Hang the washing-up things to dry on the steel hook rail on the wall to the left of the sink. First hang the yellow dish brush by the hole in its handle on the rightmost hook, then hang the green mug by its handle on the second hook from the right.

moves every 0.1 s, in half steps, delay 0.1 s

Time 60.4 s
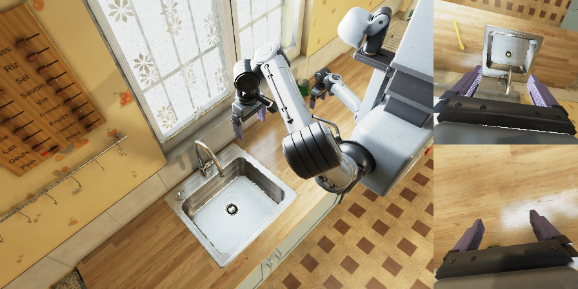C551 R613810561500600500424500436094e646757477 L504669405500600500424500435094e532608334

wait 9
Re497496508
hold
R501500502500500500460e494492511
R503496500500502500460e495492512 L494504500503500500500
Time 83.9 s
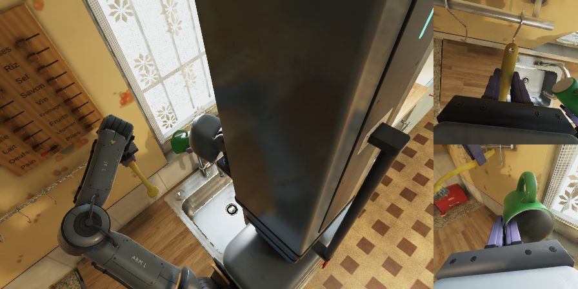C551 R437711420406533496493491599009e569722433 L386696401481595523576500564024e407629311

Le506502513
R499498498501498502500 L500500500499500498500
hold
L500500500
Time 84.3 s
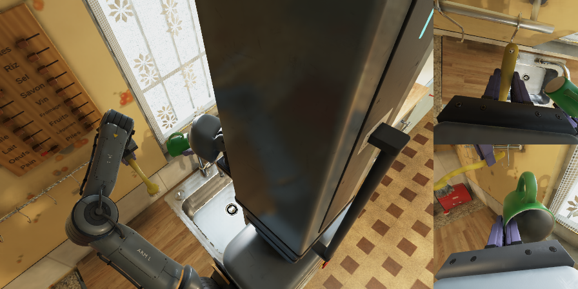C551 R435711418405531492488489599009e567723433 L386696403483596520576500565024e409629315

hold
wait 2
L498500501
hold
hold
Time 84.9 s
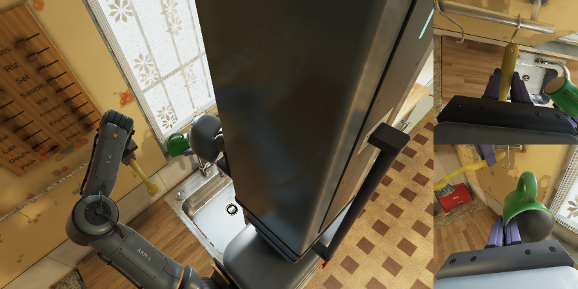C551 R435711418405531492488490599009e567723433 L386696403483596520576500564024e409630315

hold
R498498501500500503500 L501502502
L503506500
R499500498 L503510500
R497498497 L502512499
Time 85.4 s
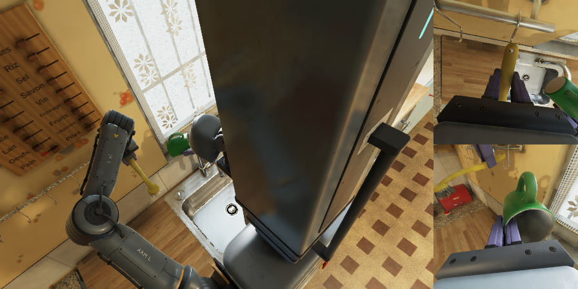C551 R434711418405530492488490599009e567723432 L387697403483597520576500564024e409630315

R496498498501498502500 L502514499
R496498498 L500516500
R496498498501498502500 L500516500
R496498498 L500516500
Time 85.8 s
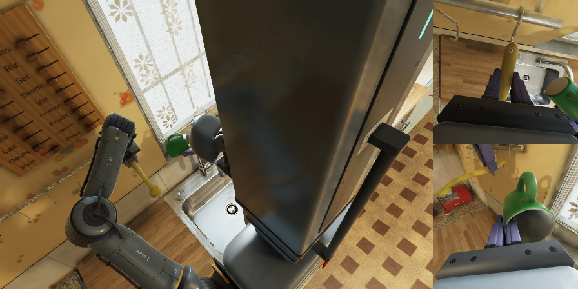C551 R434711417405530491487489599009e566723432 L387701403483597520576500565024e407632315

R497498500500498503500 L498518501503500503500
R497498500 L497518503509500508500
R496500498 L495518504516500513500
R495500497501498502500 L495518507521500519500
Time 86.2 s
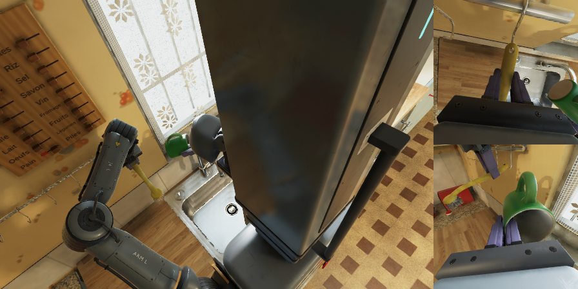C551 R433711417405529490486490598009e566724432 L386705403479595525576500565024e405633313

L494518508525500520500
R499498498503498503500 L494514508527500522500
R496498498 L494514508527500522500
R496500498 L494514508527500522500e486508478
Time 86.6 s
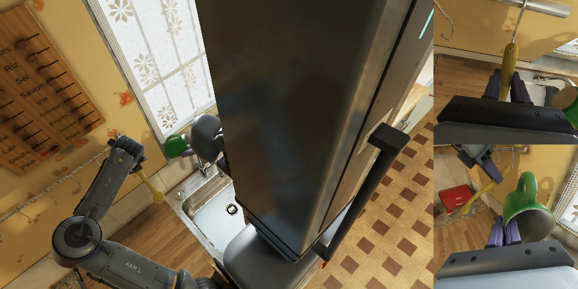C551 R432711416405529488485488598009e565724432 L385708405464583542576500565024e400635305

R496498498 L492512509527500522500e488508484
R496498498500498503500 L491510511527500522500e488512489
R496500498 L491510511527500522500
R497500497501498502500 L491510511527502522500
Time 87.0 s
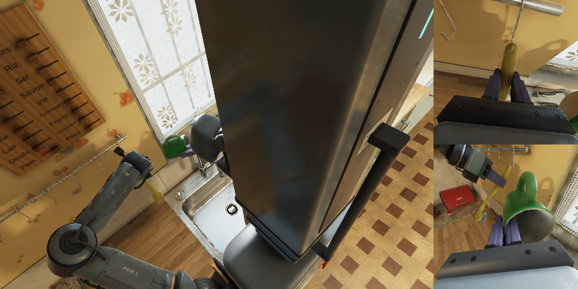C551 R431712416405528488484489598009e565725432 L383711407451565557576500565024e397637302

R497498497501498502500 L492510512527502522500
R496498498501498502500 L490508513527500522500e481534503
R496500498501498502500 L489506512527500522500e476546500
L489506512527500522500e476550497
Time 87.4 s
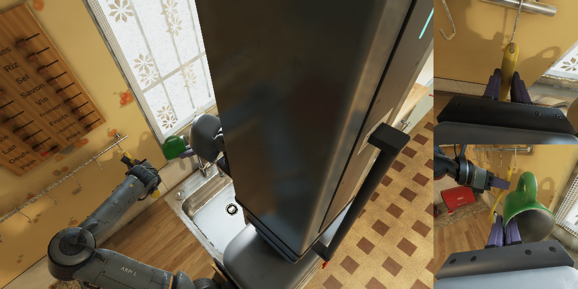C551 R430712415405528486482488598009e564725432 L381714410441540570576500564024e392646301

R496498498500498503500 L489504515527500522500e482544500
R496498498 L489504515528500523500e492526509
R496500498501498502500 L488502513528500523500e510498531
L489502515524500522500e528478555
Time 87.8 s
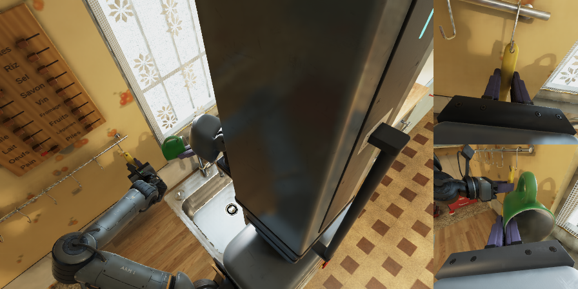C551 R430712415405527485481488597009e563725431 L378715413436514575576499565024e390652304

R497498500 L493502514520502517500e514504544
R497498500501500502500 L494500511515502511500e489550515
L492502507512500511500e479570510
L494498505511500509500e492558515
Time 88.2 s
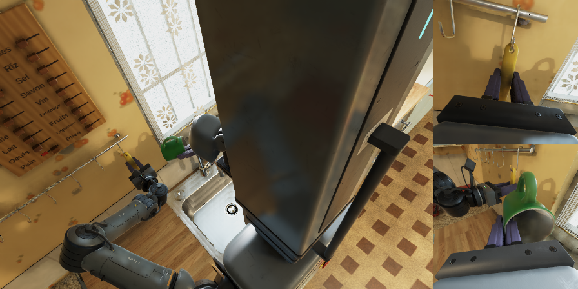C551 R429712415405527485481487597009e563725431 L376715415435499576576500565024e389660309

R500498500 L495498504509502508500e500536518
R499498498501498502500 L498500504
L500500503
hold
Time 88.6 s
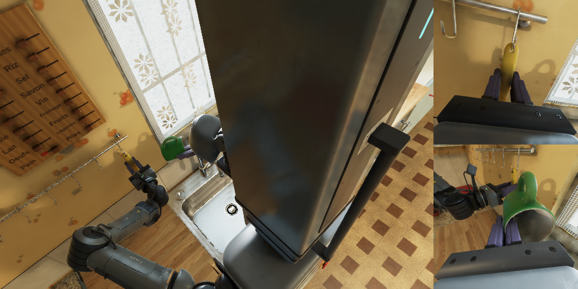C551 R429712415405527484480487597009e562725432 L376715416436494576576500564024e389665311

hold
hold
L500500500501500502528
hold
hold
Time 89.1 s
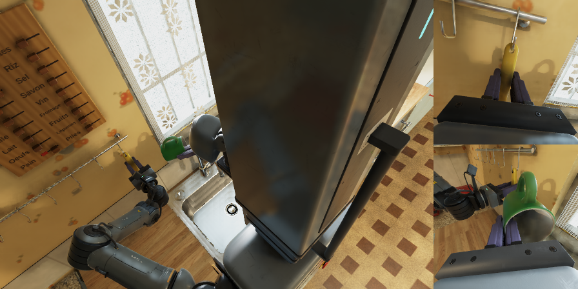C551 R429712415405527484480487597009e562725432 L376715416436493576576500564024e389665312

hold
hold
hold
hold
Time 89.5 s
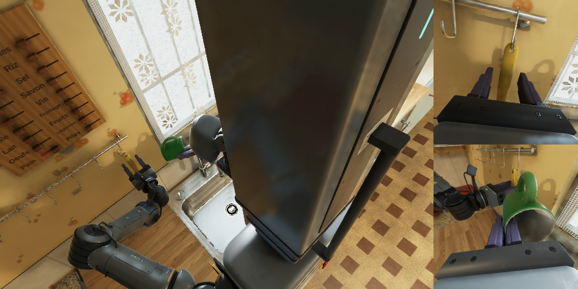C551 R429712415405527484480487597009e562725432 L376715416436493576576500564052e390665312

L503498497e493506495
L508498491e496510495
L516502481e496512498
L522502470e493520498
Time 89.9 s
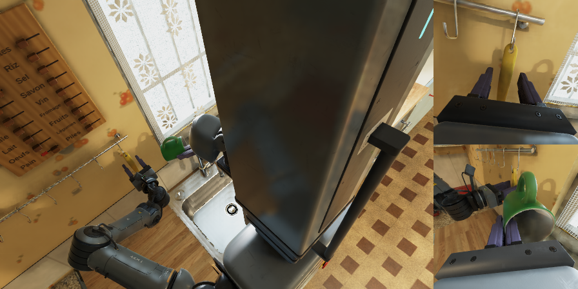C551 R429712415405527484480487597009e563726432 L378715414436493576577500564052e389667312

R492498494 L517498459499500498500e489522481
R477500483 L507496449497502500500e479520460
R456500467500500503500 L486496441497506500500e468520420
R437500451 L465494435496510498500e466516374
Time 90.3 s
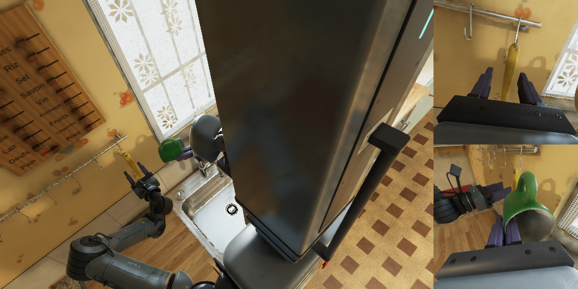C551 R426712412405527484480487597009e560726431 L380715405437495577577500563052e386670307

R424502439 L453492430495512497500e472516342
R418500436 L446490428493512495500e488520326
R418502436 L443492428492514497500e510528325
R418500436 L443492425492514497500e524530332
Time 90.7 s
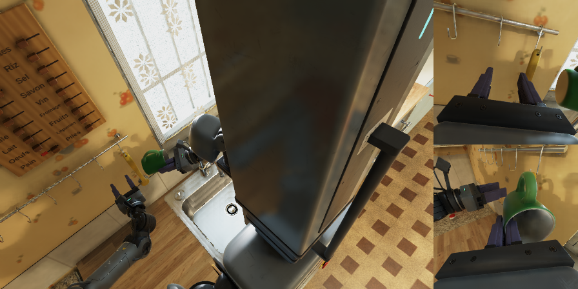C551 R408713399405526484480487597009e542729427 L369713389443500582582501557052e381674275

R418500444500500503500 L443494425492514494500e540534350
R416500454 L442494426492514494500e547530370
R415502465 L440494425492514497500
R414500474 L442494423492512497500
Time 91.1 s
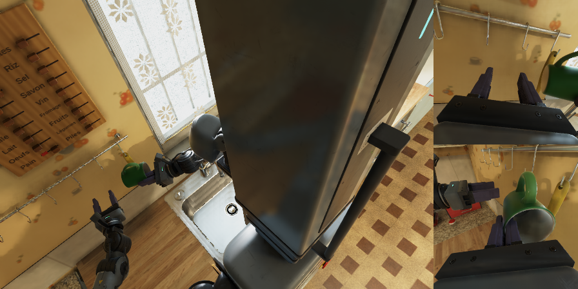C551 R387713386405526484480488597009e520728418 L355711370453507588588502547052e391682237

R419500482 L442492426493512495500
R426500490 L442492426492514494500
R439500502 L446492431492512497500
R451498513 L455492441495510497500
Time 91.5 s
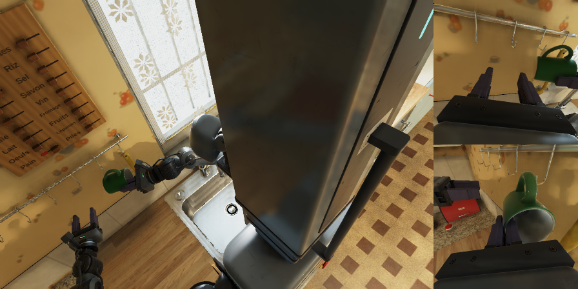C551 R371714383405526484480487597009e507723412 L343710354462514591592501539052e401685223

R463498524 L466496458495508497500
R470498526 L478498471496504498500
R476500524 L488498486
R483502523503500500500 L496498495
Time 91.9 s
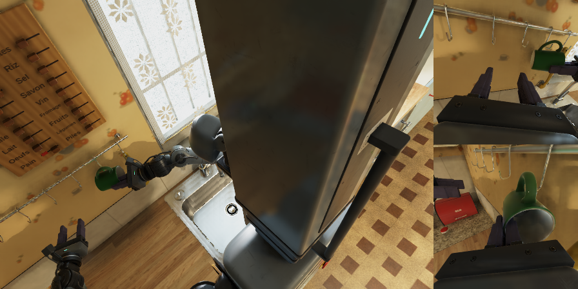C551 R363714388405525484480487597009e502718411 L338709347465517592594500535052e404686220

R490508519503500497500
R496514511502500493500
R502518506502502490500e495498497
R507518505502502490500
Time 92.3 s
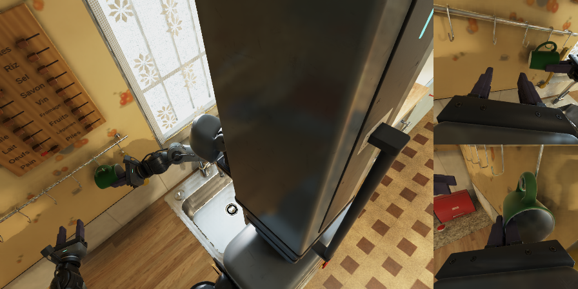C551 R362717391406531485480487597009e500716410 L337709347465517592594500535052e404686220

R507512502502500493500
R503506503502500496500
hold
hold
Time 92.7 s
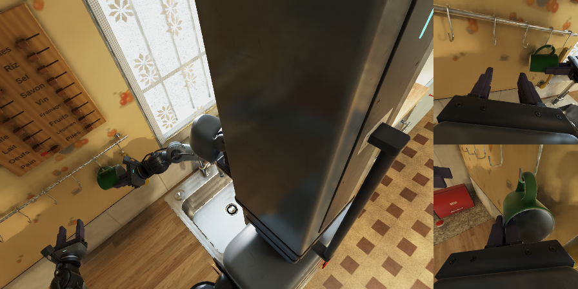C551 R363719391407535485479487597009e500715410 L337709347465517592594500535052e404686220

hold
R502502499502500499519
hold
hold
hold
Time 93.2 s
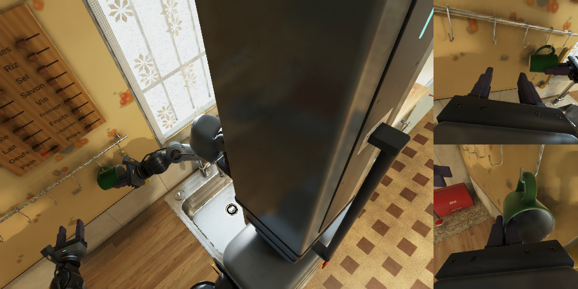C551 R363719391408535485479486597010e500715411 L337709347465517592594500535052e404686220

hold
hold
hold
hold
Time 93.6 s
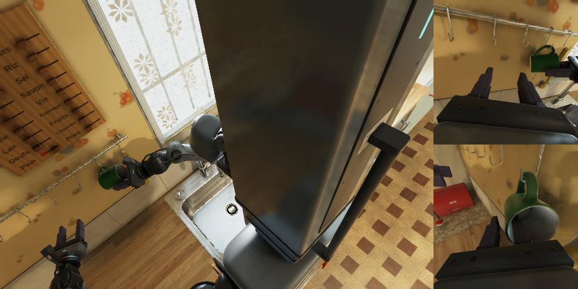C551 R363719391408535485479486597028e500715411 L337709347465517592594500535052e404686220

R501500502
R503498500
R506496500
R513494502
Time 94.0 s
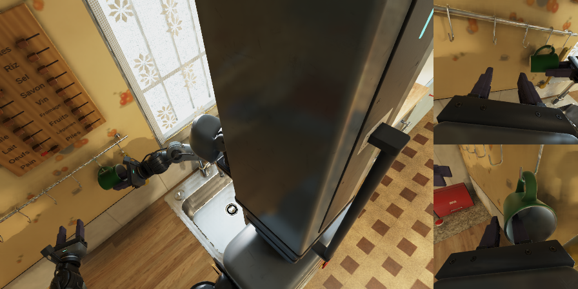C551 R363719391408535485479486597028e500715411 L337709347465517592594500535052e404686220

R524492506
R534488505
R542486506
R550484500
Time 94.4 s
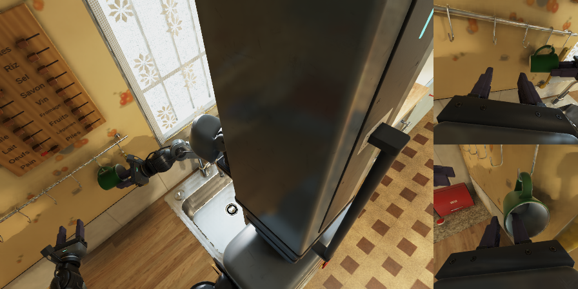C551 R370717392408535485479486597028e506717415 L337709347465517592594500535052e404686220

R556484491
R560486478e535524513
R559488468
R554492462
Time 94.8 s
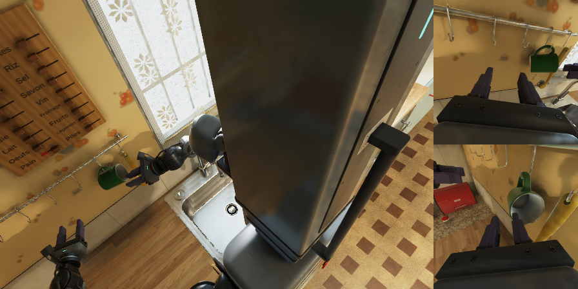C551 R381714390408535485479486597028e512721418 L337709347465517592594500535052e404686220

R545494464
R532498473
R520498483
hold
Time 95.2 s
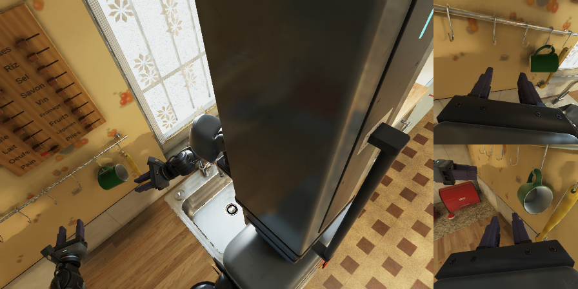C551 R391712383408535485479486597028e517724419 L337709347465517592594500535052e404686220

R502500499
hold
hold
hold
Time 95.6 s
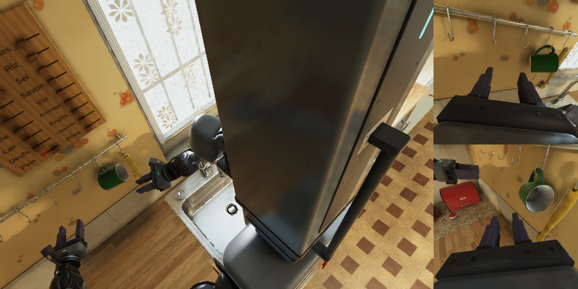C551 R392712382408535485479486597028e518725420 L337709347465517592594500535052e404686220

hold
hold
hold
hold
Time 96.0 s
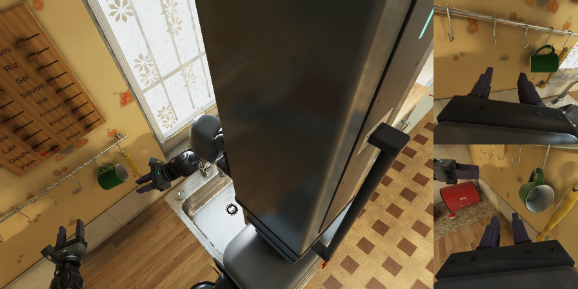C551 R392712382408535485479486597028e518725420 L337709347465517592594500535052e404686220

hold
hold
hold
hold
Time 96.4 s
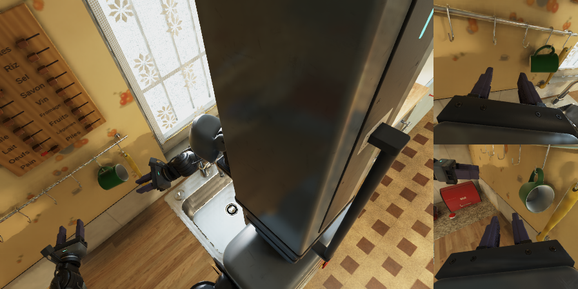C551 R392712382408535485479486597028e517725420 L337709347465517592594500535052e404686220

done
